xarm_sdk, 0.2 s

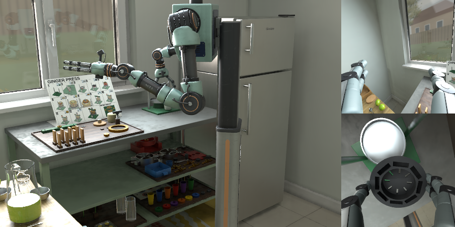R 343 -586 150, -14 -7 -99, -90 -40 16, 112, tips 0 -65 147, 12 64 148, -12 65 147. L 548 251 418, 100 -2 8, -1 -98 -18, 126, tips 0 75 145, 12 -74 147, -12 -74 147. Base. Camera -219 1816 650, 21 -94 -26, -98 -21 -1
right.set_servo_cartesian([343.2, -586.4, 150.2, 170.8, -0.5, -66.0])
right.set_gripper_position(754)
right.move_thumb(0.0, -64.7, 146.8)
right.move_index(11.5, 64.0, 147.7)
right.move_middle(-11.5, 64.7, 147.4)
left.set_servo_cartesian([548.4, 250.6, 418.4, -64.2, -78.7, -116.7])
left.set_gripper_position(850)
left.move_thumb(0.0, 75.1, 145.4)
left.move_index(11.5, -74.1, 146.5)
left.move_middle(-11.5, -74.1, 146.5)
base.move(0.0, 0.0, 0.0)

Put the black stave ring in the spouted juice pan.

right.set_servo_cartesian([361.0, -633.1, 137.5, 174.6, -0.7, -80.1])
right.set_gripper_position(656)
right.move_thumb(0.0, -42.6, 149.1)
right.move_index(11.5, 47.3, 150.0)
right.move_middle(-11.5, 47.2, 149.8)
left.set_servo_cartesian([548.1, 248.9, 418.8, -64.2, -78.8, -116.7])
